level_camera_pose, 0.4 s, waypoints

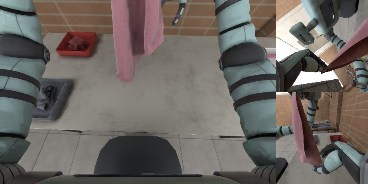R 97 165 354, -25 68 -69, -92 6 39, 35, tips 12 16 105, 18 63 105, 4 63 105. L -30 -20 285, 95 21 23, -24 1 97, 0, tips 9 -38 105, 18 -40 105, 1 -41 106. Base. Head 0 49. Camera 450, 0 89 46, 100 0 0
R524541338475568431408506539035t500500500i500500500m500500500 L493495321595521523476501597000t500500500i500500500m500500500 B500500500 E500500

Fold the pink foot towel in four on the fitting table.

R523543333475568431408506539035 Lt506478491i498514494m503508496 E498500
